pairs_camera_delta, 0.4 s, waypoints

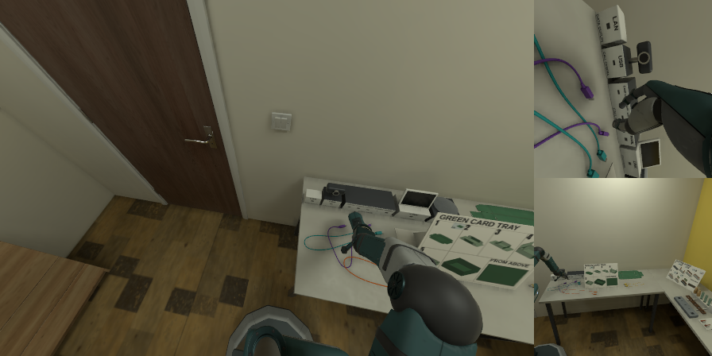R 415 212 827, 57 38 73, -13 -83 54, 7, tips 15 39 125, 21 81 125, 5 41 64. Base. Head 100 54. Camera 877, 0 -59 -81

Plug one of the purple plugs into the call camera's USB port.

position x=-38 y=-12 z=-14 rotation rx=+9.1 ry=+7.0 rz=-16.8 grip=+1 thumb thumb_x=+0 thumb_y=+0 thumb_z=+0 index index_x=+0 index_y=+0 index_z=+0 middle middle_x=+0 middle_y=+0 middle_z=+0 | base forward=+0 left=+0 turn_left=+0.0
